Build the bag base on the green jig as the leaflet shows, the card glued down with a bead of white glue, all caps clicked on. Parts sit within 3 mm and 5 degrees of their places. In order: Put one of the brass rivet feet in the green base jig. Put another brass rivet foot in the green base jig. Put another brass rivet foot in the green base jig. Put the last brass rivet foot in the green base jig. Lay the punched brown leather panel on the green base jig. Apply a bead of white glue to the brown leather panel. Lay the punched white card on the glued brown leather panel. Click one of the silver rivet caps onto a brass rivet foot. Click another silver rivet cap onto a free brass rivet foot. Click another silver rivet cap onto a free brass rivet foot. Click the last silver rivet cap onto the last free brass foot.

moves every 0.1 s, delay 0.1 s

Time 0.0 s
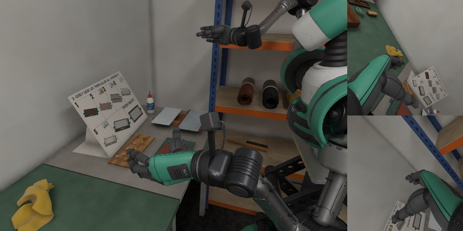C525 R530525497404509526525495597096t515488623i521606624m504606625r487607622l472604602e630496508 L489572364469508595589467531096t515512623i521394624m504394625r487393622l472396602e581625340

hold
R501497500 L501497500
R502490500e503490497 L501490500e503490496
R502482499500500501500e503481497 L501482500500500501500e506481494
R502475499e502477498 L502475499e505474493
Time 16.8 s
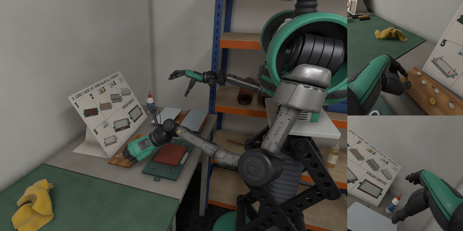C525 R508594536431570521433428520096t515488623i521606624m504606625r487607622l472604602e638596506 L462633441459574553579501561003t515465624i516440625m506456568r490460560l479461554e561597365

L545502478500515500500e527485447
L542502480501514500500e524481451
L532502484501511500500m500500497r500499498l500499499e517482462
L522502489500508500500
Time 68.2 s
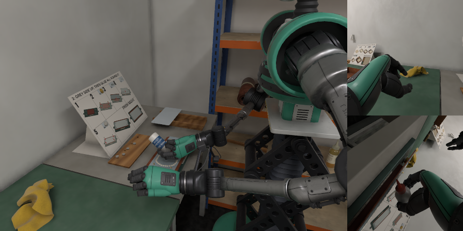C525 R492629448421521558443513419036t515520624i523570625m506572625r490543556l478542551e599600503 L474615381432557546573558536014t515473624i515433626m507456574r490460566l479461560e577560318

R508499526e516499518
R508499526
R508499526
R508500525
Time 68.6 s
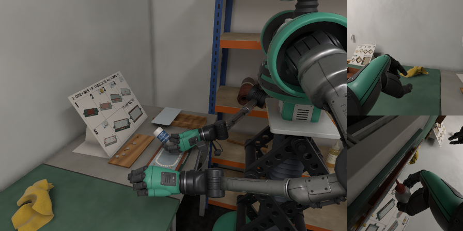C525 R496629458421520558443513419036t515520624i523570625m506572625r490543556l478542551e604599509 L474615381432557546573558536014t515473624i515433626m507456574r490460566l479461560e577560318

R509500525
R508499526
R505499526
R501500525
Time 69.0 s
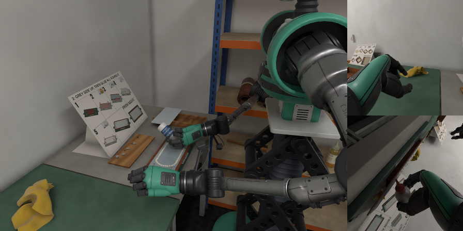C525 R499629469421520558443513419036t515520624i523570625m506572625r490543556l478542551e609597518 L474615381432557546573558536014t515473624i515433626m507456574r490460566l479461560e577560318

R492500523
R484499520
R479499516e486496505
R477498511e484497503
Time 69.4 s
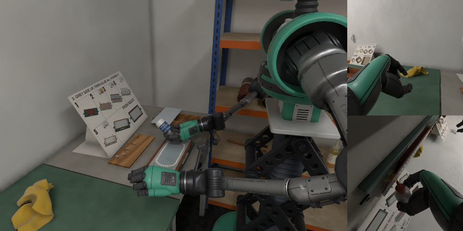C525 R495629478421520558443513419036t515520624i523570625m506572625r490543556l478542551e610594523 L474615381432557546573558536014t515473624i515433626m507456574r490460566l479461560e577560318

R484490506
R492483503
R498486501500500501500
R500494500
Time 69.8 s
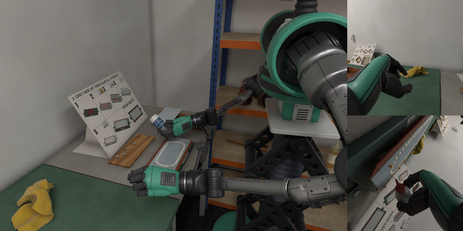C525 R490624481421520558443513419036t515520624i523570625m506571625r490543556l478542551e605593525 L474615381432557546573558536014t515473624i515433626m507456574r490460566l479461560e577560318

hold
hold
R498492507
R496485516499501500500
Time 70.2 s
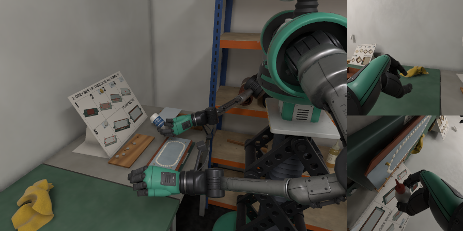C525 R489623482421520558443513419036t515520624i523570625m506572625r490543556l478542551e605592526 L474615381432557546573558536014t515473624i515433626m507456574r490460566l479461560e577560318

R494485520491504501500
R493489521482508502500
R494491521477511503500
R494492522475512503500
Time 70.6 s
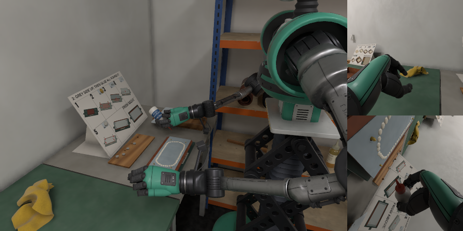C525 R487618491427531560435494424036t515520624i523570625m506571625r490543556l478542551e607592528 L474615381432557546573558536014t515473624i515433626m507456574r490460566l479461560e577560318

R493492524475512503500
R492491526475512503500e505502498
R492491528475512503500e504501499
R491491531475512504500e504501498
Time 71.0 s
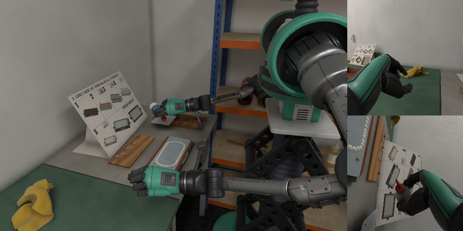C525 R485616500434548558425468442036t515520624i523570625m506571625r490543556l478542551e609592527 L474615381432557546573558536014t515473624i515433626m507456574r490460566l479461560e577560318

R491491532474513504500
R492492532474513503500
R492493532475512503500
R491494532475512503500
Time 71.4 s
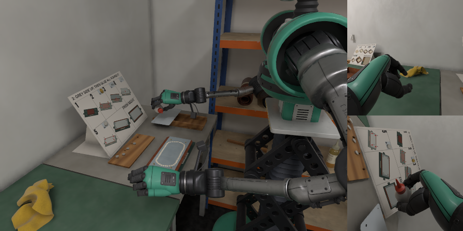C525 R481613515441567545420445477036t515520624i523570625m506571625r490543556l478542551e610593526 L474615381432557546573558536014t515473624i515433626m507456574r490460566l479461560e577560318

R491495533475512503500
R492496533475512503500
R492496532475512503500
R492497532475512503500
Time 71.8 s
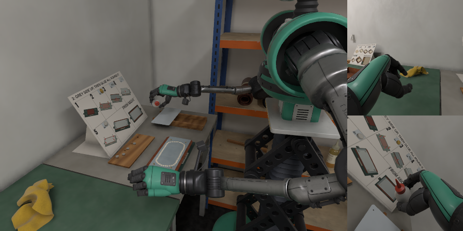C525 R478612529444578527422439513036t515520624i523570625m506571625r490543556l478542551e608593525 L474615381432557546573558536014t515473624i515433626m507456574r490460566l479461560e577560318

R492498533475512503500
R492500533475512503500e490498502
R492501533475512503500e489497503
R493502533475513503500e488497502
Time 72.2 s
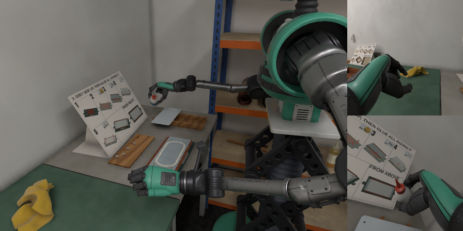C525 R474612542443582506430448548036t515520624i523570625m506571625r490543556l478542551e604593525 L474615381432557546573558536014t515473624i515433626m507456574r490460566l479461560e577560318

R493502532475513503500e487497501
R493503531475512503500e486497501
R494504530475512503500
R494505528475512503500
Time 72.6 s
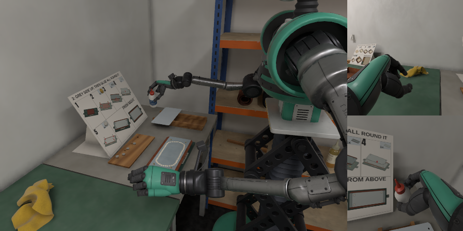C525 R471614554439578488441465573036t515520624i523570625m506571625r490543556l478542551e600592526 L474615381432557546573558536014t515473624i515433626m507456574r490460566l479461560e577560318

R495507525475512503500
R495508523475512502500
R494511524479510502500
R493515524485507502500
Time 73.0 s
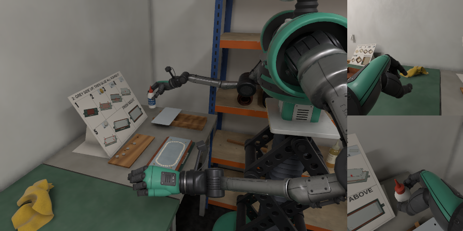C525 R468617565431566470458497591036t515520624i523570625m506571625r490543556l478542551e592589526 L474615381432557546573558536014t515473624i515433626m507456574r490460566l479461560e577560318

R494520517493504501500
R496521510
R498518503
R499512500
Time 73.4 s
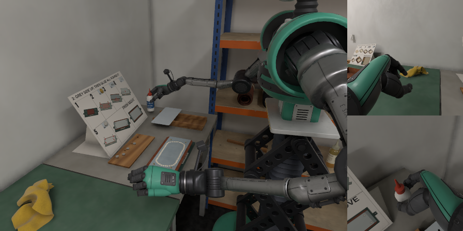C525 R466626570430564468461502592036t515520624i523570625m506572625r490543556l478542551e587587527 L474615381432557546573558536014t515473624i515433626m507456574r490460566l479461560e577560318

R499506499
hold
Rt500512498m500495499
hold
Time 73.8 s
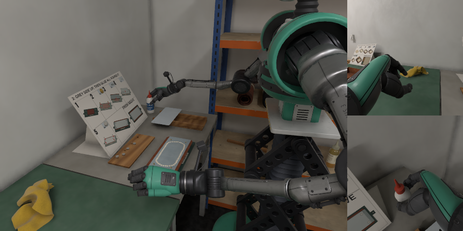C525 R466627570429564469461502592036t515520624i523570625m506571625r490543556l478542551e586586527 L475615381432557546573558536014t515473624i515433626m507456574r490460566l479461560e577560318

Rt500509498i500496499m500496499
R500502500t500503500i500499500m500498500
Rt500499500i500501500m500501500
Rt500499500i500502500
R500500500t500499500i500502500m500502500
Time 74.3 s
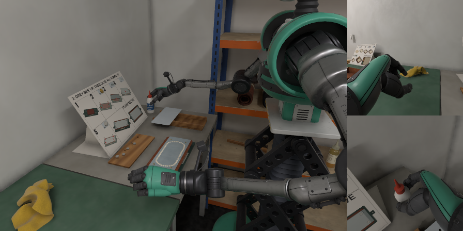C525 R466628570429564469461502592039t515518624i523571625m507573625r490543556l478542551e586587527 L475615381432557546573558536014t515473624i515433626m507456574r490460566l479461560e577560318

Rt500498500i500503500m500502500
R502497501t500495500i500507500m500506500r500499501l500499501
R510494506t500490500i500512500m500511500r500499502l500500503
R520491510t500490500i500512500m500512500r500498506l500499504
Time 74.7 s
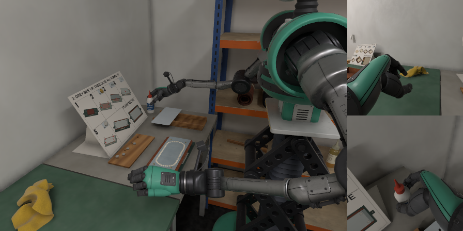C525 R468627571430564469461502592051t515513624i524579625m507579625r490542557l478541552e588587527 L474615381432557546573558536014t515473624i515433626m507456574r490460566l479461560e577560318

R531488509500499499500r500499504l501497504
R535485505502497498500i500504500r500497504l501498505
R526486495508490494500r500498503
R514490484514484490500r500499503e518489520
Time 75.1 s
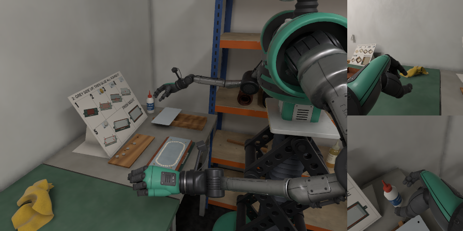C525 R481622572434569468456499590066t515506624i524587625m507587625r490539563l479539558e602588532 L475615381432557546573558536014t515473624i515433626m507456574r490460566l479461560e577560318

R507494476516481487500l500500502
R506498471517481487500
R506502469517481487500r500501501
R507507469517481487500r500501501
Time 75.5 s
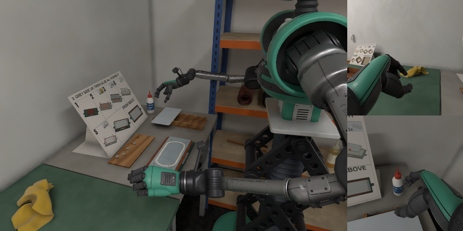C525 R484622561458587473432489573066t515506624i524587625m507587625r490539565l478539560e605584538 L474615381432557546573558536014t515473624i515433626m507456574r490460566l479461560e577560318

R506510471516481487500r500501501
R505513471516481487500
R505515472516482488500r500500501
R505516473515483489500
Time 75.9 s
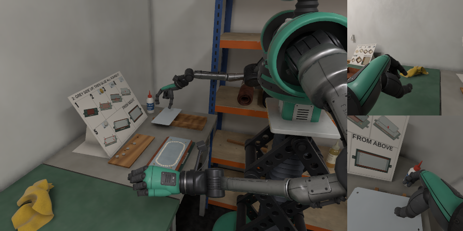C525 R487627550479597485415489552066t515506624i524587625m507587625r490540565l478539560e604582540 L474615381432557546573558536014t515473624i515433626m507456574r490460566l479461560e577560318

R504513478512487491500
R504510485508491493500
R502505492
R501501498501498499500
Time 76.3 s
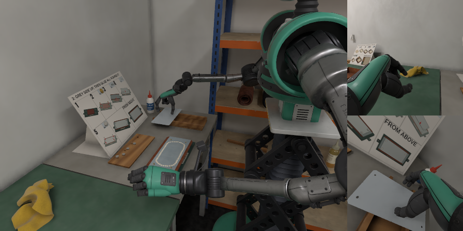C525 R489632542492600498407493535066t515506624i524587625m507587625r490540566l478539560e601582539 L474615381432557546573558536014t515473624i515433626m507456574r490460566l479461560e577560318

R500500499
hold
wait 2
Rt500499500i500503500
Rt500489500i500514497m500508499r500500506l501500501
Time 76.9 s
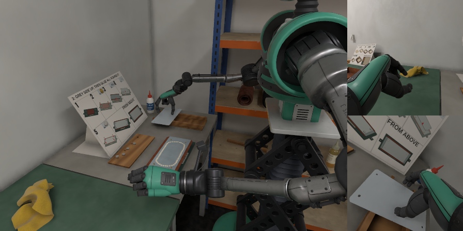C525 R489632542492600499406493534067t515506624i524588625m507587625r490540566l478539560e601582539 L474615381432557546573558536014t515473624i515433626m507456574r490460566l479461560e577560318

Rt497475495i499529490m499517496r499508526l501499514
Rt498466487i498532487m498534488r496544547l497521540
Rt501469483i498527486m498533486r492579535l490560540
Rt501481486i498516489m498523488r497580511l490584509
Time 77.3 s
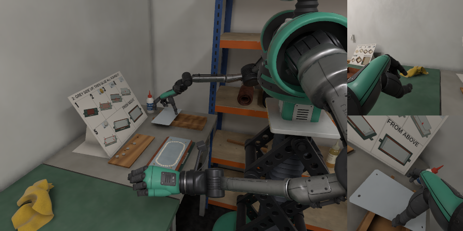C525 R489632542492600498406493534096t514472614i522622613m505619616r483578614l475558601e601582539 L474615381432557546573558536014t515473624i515433626m507456574r490460566l479461560e577560318

Rt501492492i499508494m499512492r501551491l492563487
Rr504518491l498530480
Rr503507496l501508491
R500504500t500505505i500495505m500494506r503495505l503495505
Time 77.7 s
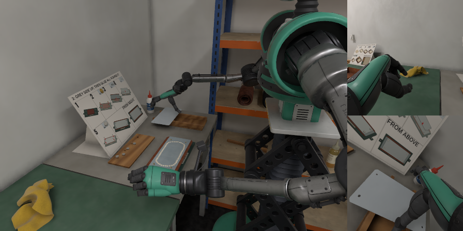C525 R489632542492600499406493534096t515464607i521630607m504630608r486628605l468621588e601582539 L474615381432557546573558536014t515473624i515433626m507456574r490460566l479461560e577560318

R500511499500499501500t500511509i500489509m500488510r501490509l503495505
R501516498500498501500t500512509i500487510m500488510r500488509
R501516499t501507506i500498501m500499500r500495504l501498502
R500511500t500501500i500499500m500501498r500497502l500498502
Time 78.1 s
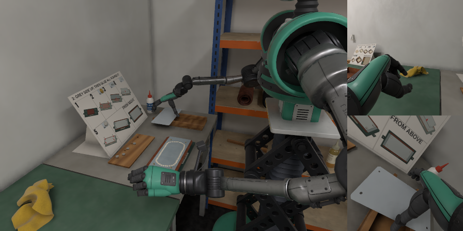C525 R489638542492600498406492532096t515475616i521619616m504619617r487619614l472615594e601583538 L474615381432557546573558536014t515473624i515433626m507456574r490460566l479461560e577560318

R500505500t500497497i500497502m500497502r500498502
Rt500499498i500496503m500496503
Rt500503502i500496503m500496503r500499501
Ri500499500m500500499
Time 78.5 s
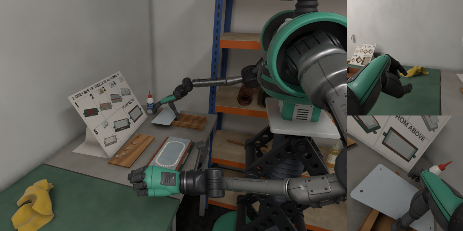C525 R489639542491600498406492532096t515475615i521617617m504618618r487617616l472614595e601583537 L474615381432557546573558536014t515473624i515433626m507456574r490460566l479461560e577560318

Ri501498502m500497502r499495502
Ri502495502m499495501r498495502
Rr498495502
Ri501495502m499495501r499495502
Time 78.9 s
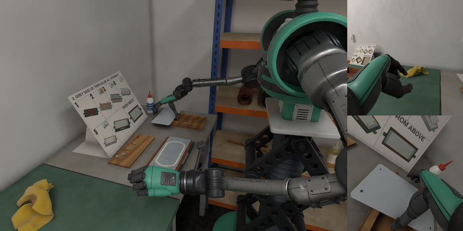C525 R489639542491600498406492532096t515478617i522613619m504614619r486612618l472614595e601583537 L474615381432557546573558536014t515473624i515433626m507456574r490460566l479461560e577560318

Ri500495502m500495501r500495502
Ri500495501m500495501r500495502
Ri499495501m500495501r500495501
Ri499495501m500496501r500495501
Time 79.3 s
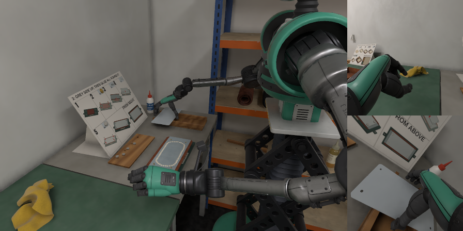C525 R489639542491600498406492532096t515478617i522606621m503607620r486606620l472614595e601583537 L474615381432557546573558536014t515473624i515433626m507456574r490460566l479461560e577560318

Ri500495501m500496501r500494501
Ri500495501m500496501r500495501
Ri500495501r500494501
Ri500495501m500497501r500494501
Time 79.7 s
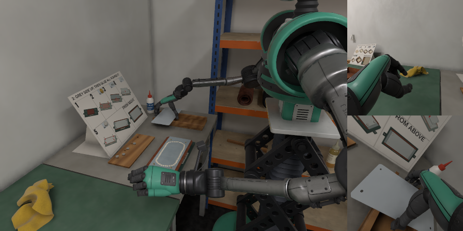C525 R489639542491600498406492532096t515478617i522600623m503603622r486599621l472614595e601583537 L474615381432557546573558536014t515473624i515433626m507456574r490460566l479461560e577560318

Ri500495501m500497501r500494501
Ri500497501m500499501r500497500
Ri500497500m500499500r500497500
Rm500498500
Ri500497500r501497500
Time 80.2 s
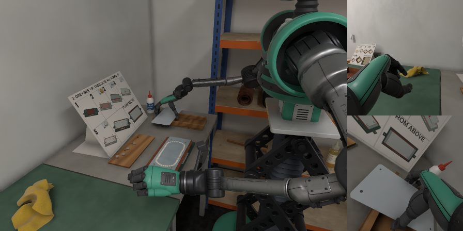C525 R489639542491600498406492532096t515477617i522595624m503601623r486594622l472614595e601583537 L474615381432557546573558536014t515473624i515433626m507456574r490460566l479461560e577560318

hold
Rm500499501
Ri499499500r500497500
Rm500499501
Rm500498500r500498500
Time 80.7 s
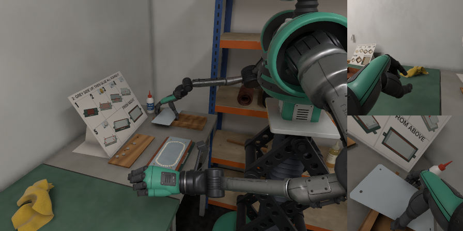C525 R489639542491600498406492532096t515477617i522594623m503598623r487593621l472614595e601583537 L474615381432557546573558536014t515473624i515433626m507456574r490460566l479461560e577560318

hold
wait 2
R500497500
R500491500
R500488500
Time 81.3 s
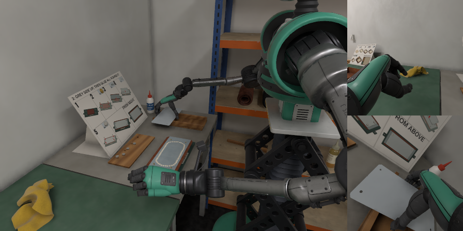C525 R489638542491600498406492532096t515477617i521594623m503596623r487592621l472614595e601583538 L474615381432557546573558536014t515473624i515433626m507456574r490460566l479461560e577560318

R500488500
R500492500
hold
R500499500
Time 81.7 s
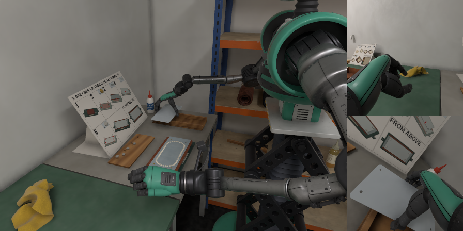C525 R489634541491600498406492532096t515477617i521594623m503596623r487592621l472614595e602582539 L474615381432557546573558536014t515473624i515433626m507456574r490460566l479461560e577560318

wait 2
R501499491
R502500480
R503500469
R504500462
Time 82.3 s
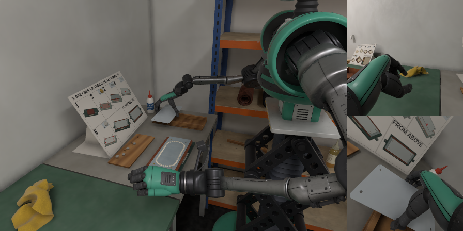C525 R490634536491600498406492532096t515477617i521594623m503596623r487592621l472614595e602584537 L474615381432557546573558536014t515473624i515433626m507456574r490460566l479461560e577560318

R505500453499499500500e500510488
R505501448e498511485
R506501446e497513481
R506500445499500499500
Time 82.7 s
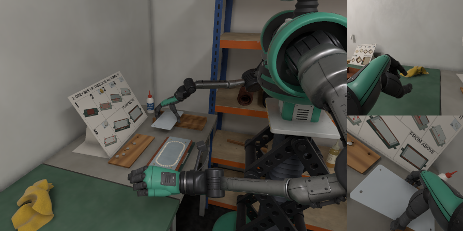C525 R491634519491600498405492532096t515477617i521594623m503596623r487592621l472614595e602588532 L474615381432557546573558536014t515473624i515433626m507456574r490460566l479461560e577560318

R506500444
R505500444
R505501445
R506500445
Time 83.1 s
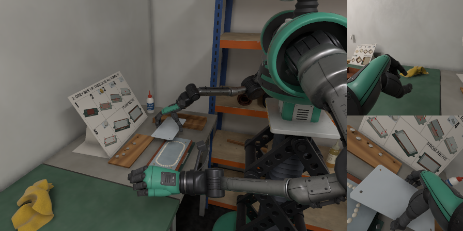C525 R493634495492600497405493532096t515477617i521594623m503596623r487592621l472614595e600594522 L474615381432557546573558536014t515473624i515433626m507456574r490460566l479461560e577560318

R506500447499499500500
R505500450e491506475
R504501456e491504478
R503500463e489501485
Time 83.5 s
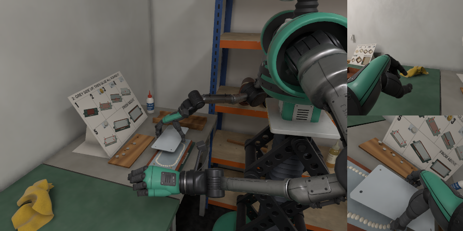C525 R495634472492600496405493531096t515477617i521594623m503596623r487592621l472614595e596598510 L474615381432557546573558536014t515473624i515433626m507456574r490460566l479461560e577560318

R503500473e488498495
R502499482e491498497
R501499491
hold
